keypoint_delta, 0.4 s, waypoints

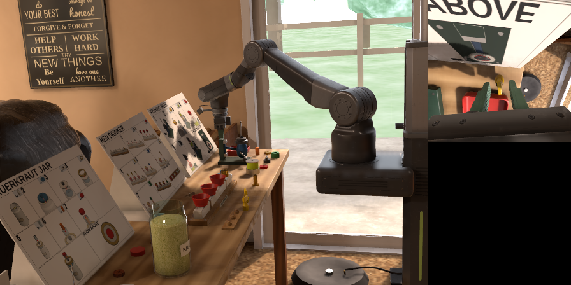R -5 564 2385, 0 100 0, 7 0 100, 33. Base. Camera 1409, -2 23 97, 100 7 0

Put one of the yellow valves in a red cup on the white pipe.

R500500500502501533498501467 B500500500
